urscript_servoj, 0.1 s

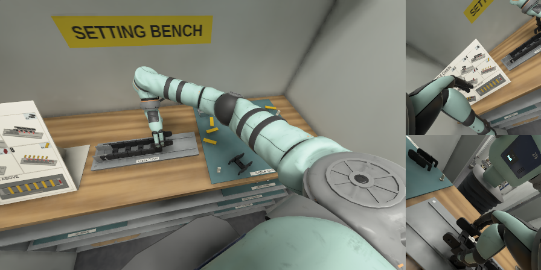R joints 73 25 -54 57 154 -141 -60, 482 -85 76, 0 -1 -100, -95 30 -1, 51, tips 12 8 105, 17 71 105, 4 71 105. L joints -19 90 50 142 114 -97 78, 323 341 264, -1 0 -100, -100 -1 1, 81, tips 13 10 103, 18 -89 104, 3 -90 105. Torso joints 279. Base. Head -29 47. Camera 108 -36 540, 53 -33 -78, -48 -87 5
servoj([1.2707, 0.4278, -0.9366, 0.9975, 2.6813, -2.4676, -1.0412]) # right
rq_move(95) # right
set_thumb([0.012, 0.008, 0.105]) # right
set_index([0.017, 0.071, 0.105]) # right
set_middle([0.004, 0.071, 0.105]) # right
servoj([-0.3283, 1.5695, 0.8714, 2.4762, 1.9928, -1.6975, 1.3672]) # left
rq_move(0) # left
set_thumb([0.013, 0.010, 0.103]) # left
set_index([0.018, -0.089, 0.104]) # left
set_middle([0.003, -0.090, 0.105]) # left
set_torso([0.279])
set_base([0.000, 0.000, 0.0000])
set_head([-0.5055, 0.8214])

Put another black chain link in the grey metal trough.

servoj([1.2713, 0.4314, -0.9368, 0.9969, 2.6843, -2.4693, -1.0419]) # right
rq_move(141) # right
set_thumb([0.014, 0.039, 0.098]) # right
set_index([0.017, 0.050, 0.102]) # right
set_middle([0.003, 0.060, 0.103]) # right
servoj([-0.3282, 1.5705, 0.8714, 2.4767, 1.9929, -1.6974, 1.3679]) # left
set_base([0.000, 0.000, -0.0001])
